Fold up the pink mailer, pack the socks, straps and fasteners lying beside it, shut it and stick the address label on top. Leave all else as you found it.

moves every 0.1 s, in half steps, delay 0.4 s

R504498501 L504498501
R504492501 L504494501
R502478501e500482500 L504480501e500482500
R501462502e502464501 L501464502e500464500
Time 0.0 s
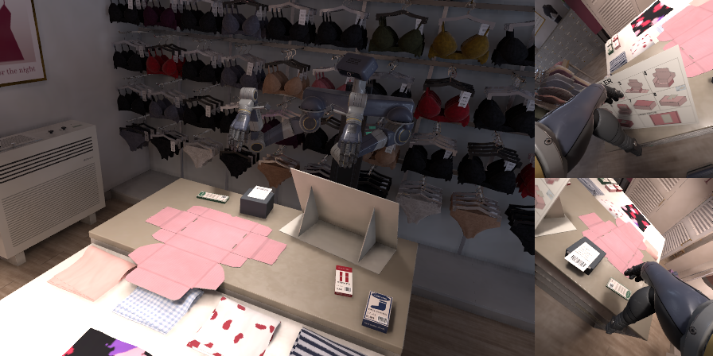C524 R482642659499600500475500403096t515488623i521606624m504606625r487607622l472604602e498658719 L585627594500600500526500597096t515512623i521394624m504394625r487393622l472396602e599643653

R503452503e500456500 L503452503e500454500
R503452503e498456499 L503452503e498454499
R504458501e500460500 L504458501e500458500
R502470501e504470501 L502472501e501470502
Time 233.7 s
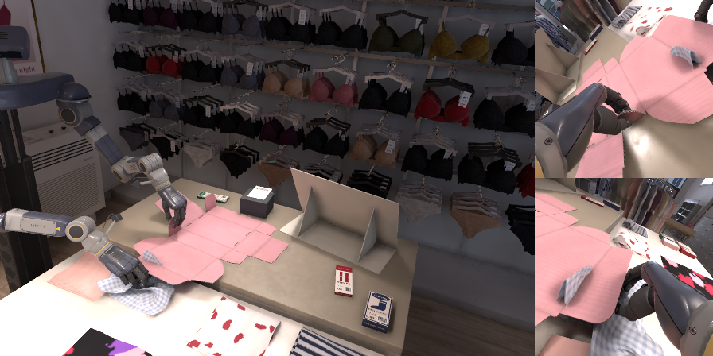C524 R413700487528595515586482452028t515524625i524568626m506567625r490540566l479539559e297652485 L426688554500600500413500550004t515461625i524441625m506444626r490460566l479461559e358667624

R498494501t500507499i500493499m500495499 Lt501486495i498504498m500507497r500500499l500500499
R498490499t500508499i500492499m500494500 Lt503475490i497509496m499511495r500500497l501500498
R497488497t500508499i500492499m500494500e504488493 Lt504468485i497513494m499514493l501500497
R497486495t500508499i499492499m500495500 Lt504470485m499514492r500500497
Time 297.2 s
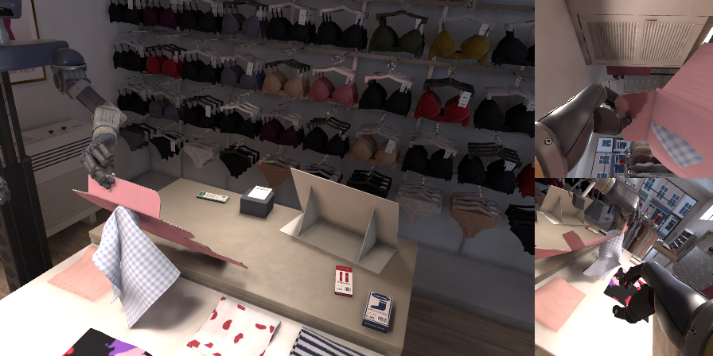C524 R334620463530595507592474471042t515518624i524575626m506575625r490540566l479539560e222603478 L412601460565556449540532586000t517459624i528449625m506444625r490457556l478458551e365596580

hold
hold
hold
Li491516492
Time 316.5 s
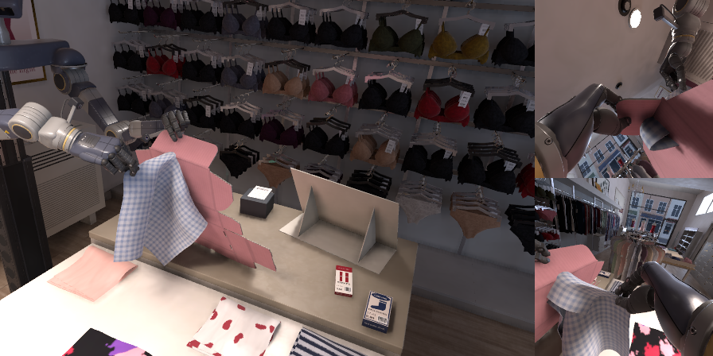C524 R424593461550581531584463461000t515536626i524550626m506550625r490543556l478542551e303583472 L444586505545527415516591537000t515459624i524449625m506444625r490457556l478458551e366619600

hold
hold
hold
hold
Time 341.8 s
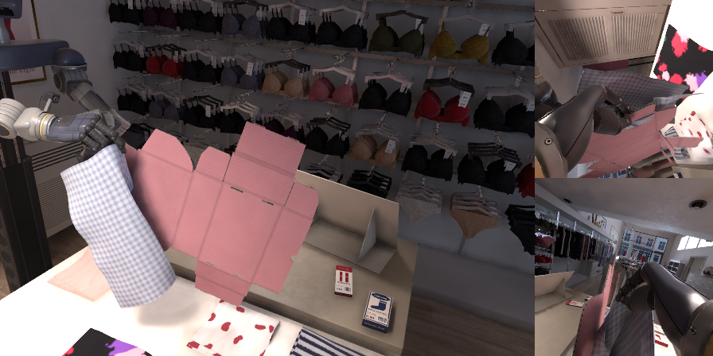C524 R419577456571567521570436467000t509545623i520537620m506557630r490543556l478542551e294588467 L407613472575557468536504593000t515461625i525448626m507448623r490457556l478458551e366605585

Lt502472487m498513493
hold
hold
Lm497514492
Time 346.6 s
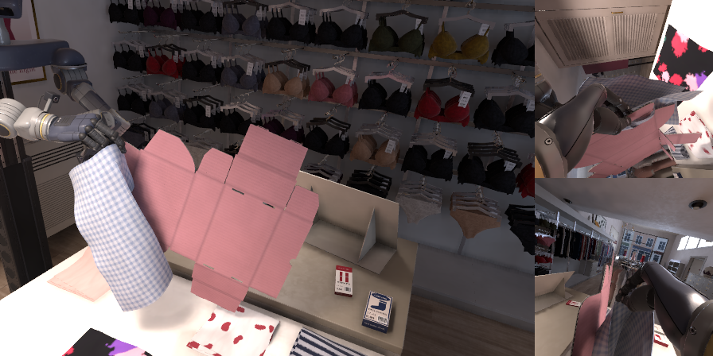C524 R419577456571567521570436467000t509545623i520537620m506557630r490543556l478542551e294588467 L407613472575557468536504593000t515460624i525447626m505448623r490457556l478458551e366605585

hold
hold
hold
Li496512495
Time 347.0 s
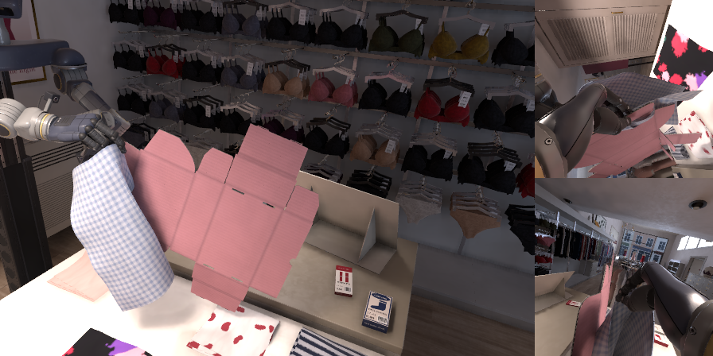C524 R419577456571567521570436467000t509545623i520537620m506557630r490543556l478542551e294588467 L407613472575557468536504593000t515460624i525447626m505448623r490457556l478458551e366605585

hold
hold
hold
hold
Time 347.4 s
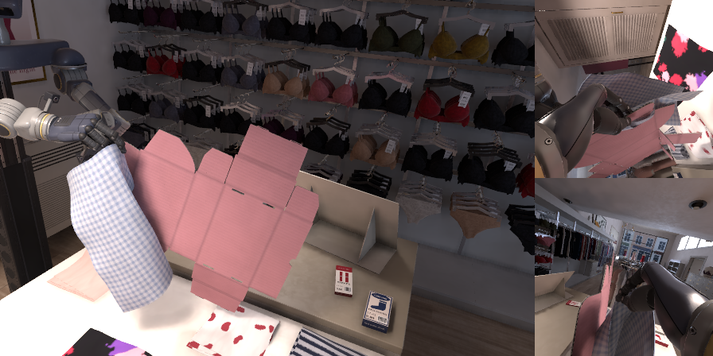C524 R419577456571567521570436467000t509545623i520537620m506557630r490543556l478542551e294588467 L407613472575557468536504593000t515460624i525447626m505448623r490457556l478458551e366605585

hold
hold
hold
hold
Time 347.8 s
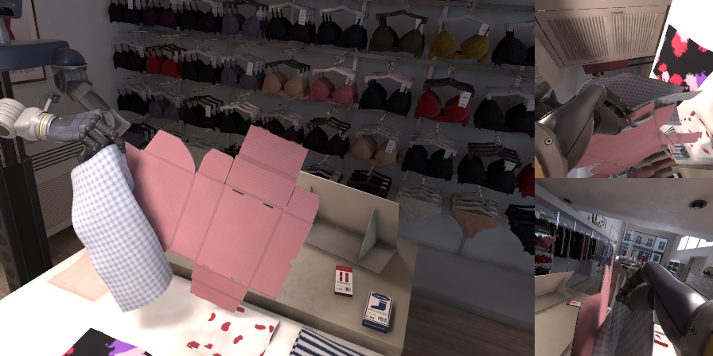C524 R419577456571567521570436467000t509545623i520537620m506557630r490543556l478542551e294588467 L407613472575557468536504593000t515460624i525447626m505448623r490457556l478458551e366605585

hold
hold
hold
hold
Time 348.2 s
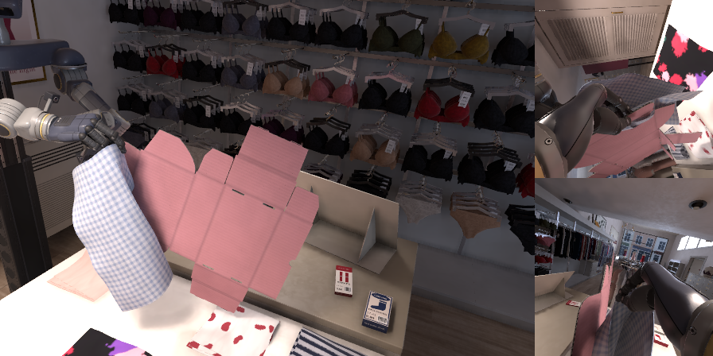C524 R419577456571567521570436467000t509545623i520537620m506557630r490543556l478542551e294588467 L407613472575557468536504593000t515460624i525447626m505448623r490457556l478458551e366605585

hold
hold
hold
hold
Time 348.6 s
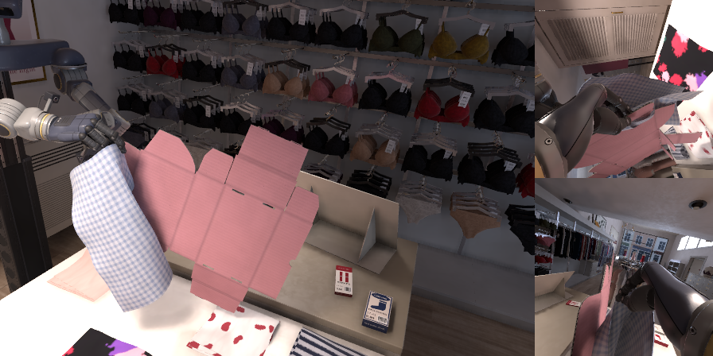C524 R419577456571567521570436467000t509545623i520537620m506557630r490543556l478542551e294588467 L407613472575557468536504593000t515460624i525447626m505448623r490457556l478458551e366605585

hold
hold
hold
R497474510497500495500 L500476508
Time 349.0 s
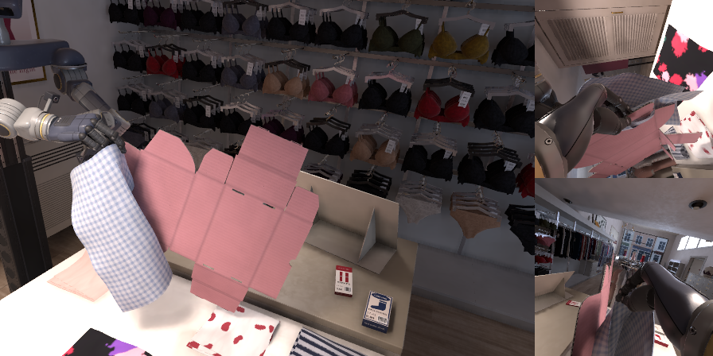C524 R419577456571567521570436467000t509545623i520537620m506557630r490543556l478542551e294588467 L407613472575557468536504593000t515460624i525447626m505448623r490457556l478458551e366605585

R497452516495500490500 L500454515t503474488i496513495
R496438520495500488500 L499442518e515472500
R496434520495500488500 L496440520e515468498
R498434520493500488500 L499436518
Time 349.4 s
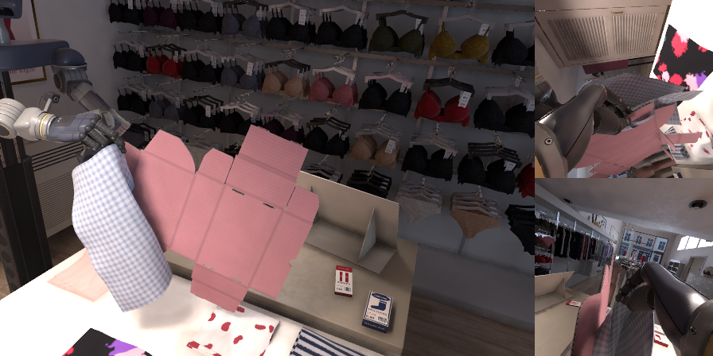C524 R419577456571567521570436467000t509545623i520537620m506557630r490543556l478542551e294588467 L407613472575557468536504593000t515460624i525447626m505448623r490457556l478458551e366605585

R498438520493500488500 L501436519i497514494
R499440523493500488500e508482502 L506438523
R500440527495500488500e506478502 L508440528
R501440532495500488500e508476502 L507444533i496509496m500509495
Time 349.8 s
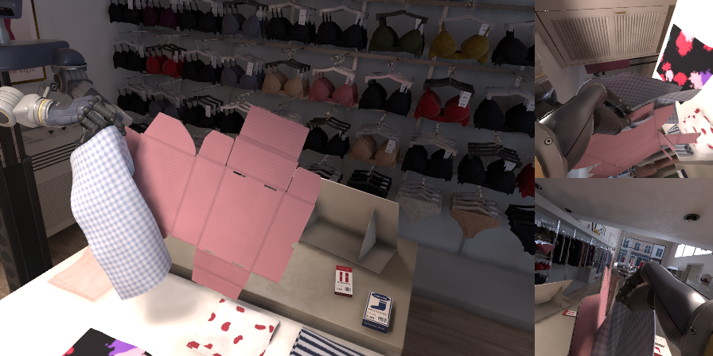C524 R419566459576562519565430470000t509545623i520537620m506557630r490543556l478542551e294585467 L407602474575557468536504593000t515460624i524447626m505448623r490457556l478458551e369600586

R504442535495500490500 L503446539
R507444540495500490500 L504448541
R508448542495500490500 L508450544i496512495
R509450545495500490500 L509452545
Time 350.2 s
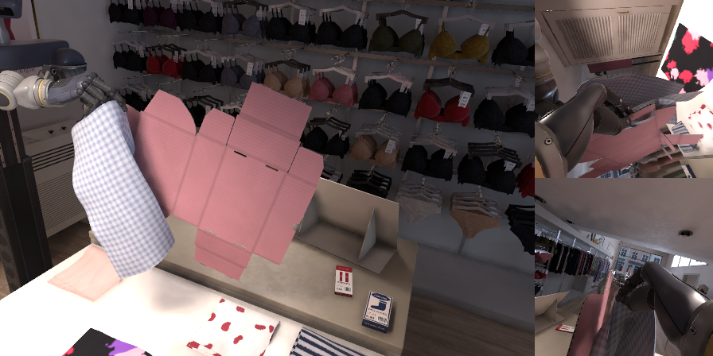C524 R420553463581556517558423473000t509545623i520537620m506557630r490543556l478542551e295581467 L408588478575557468536505593000t515461625i526449626m505449623r490457556l478458551e371594586

R509452547495500488500 L509454545
R507452546495500488500 L509454545
R505452545495500490500e514474510 L506456544
R504452543497500491500 L506456542
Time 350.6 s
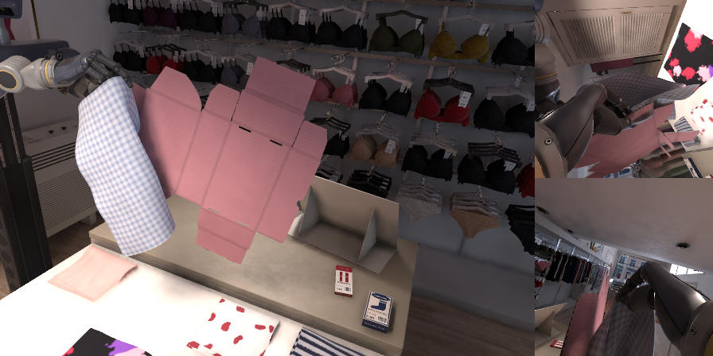C524 R422542470585550515553418476000t509545623i520537620m506557630r490543556l478542551e297575468 L409577486575557468537505593000t515461625i525447626m505449623r490457556l478458551e374590590

R505460539496502493500 L507462538
R503478530 L507474531
R501500523502500501500 L508490523
R501512517503500503500 L509496519
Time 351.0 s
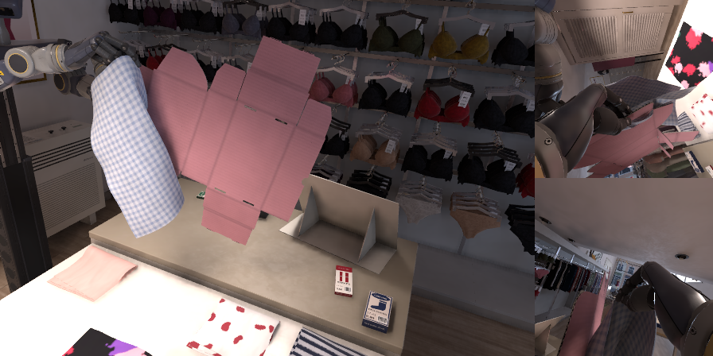C524 R424532479589544514546414479000t509545623i520537620m506557630r490543556l478542551e300570470 L411567495575557468537505593000t515461625i525447626m504449623r490457556l478458551e377586593

R501512517503500505500 L507496517
R501512519501500504500 L505496516
R501514519501500504500 L504496520
R501514517503500505500 L506494523
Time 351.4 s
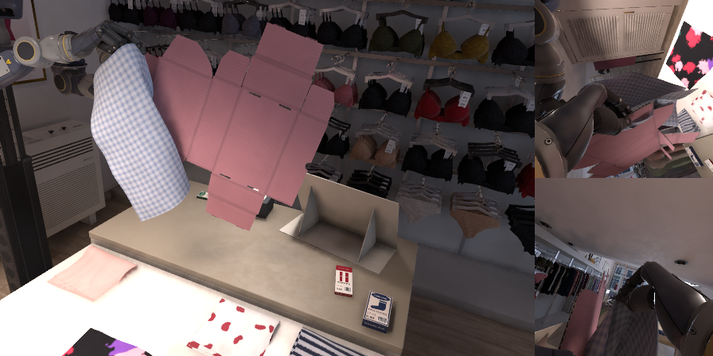C524 R426527485590542513544413479000t509545623i520537620m506557630r490543556l478542551e302568471 L413561501575557468536505593000t515461625i525447626m505449623r490457556l478458551e379584596

R501514517503500505500 L506494523
R503514518501500504500 L504496520e506498514
R503512518501500504500t508520492i500499500m499480489 L505498518
R503510518503500505500t507511496i501503502m499484492 L507498517
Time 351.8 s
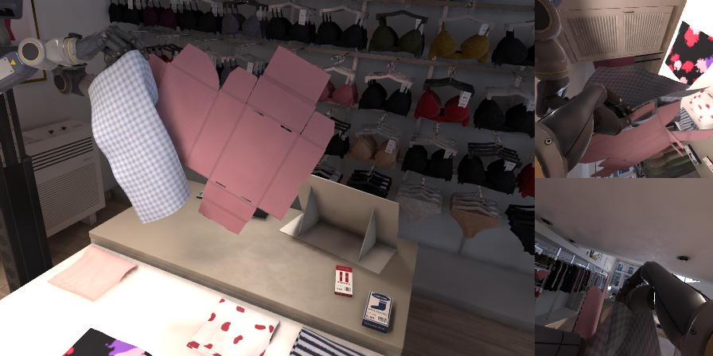C524 R426530488588545514547415477000t509545623i520537620m506557630r490543556l478542551e303569472 L415561504575558468536504593000t515461625i525448626m505448623r490457556l478458551e380584598

R503510518503500505500 L507498517t504470486i495516493
R502510515503500505500 L505496518
R502510515502500507500 L505496518
R503510518 L505494518
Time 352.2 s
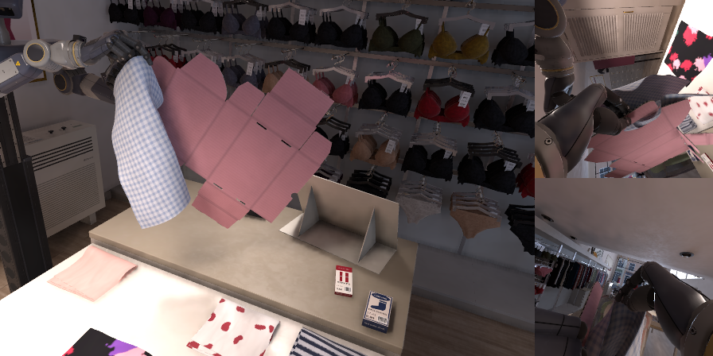C524 R427534491586548514550417476000t509545623i520538620m505557630r490543556l478542551e305570473 L417560508575558468536504593000t515461624i525448626m504448623r490457556l478458551e381584601

R502510520501500504500 L503494518
R503514518503500505500e508498507 L502494520
R502512515503500505500e505492504 L502494521
R502510515503500505500e508498507 L502492520
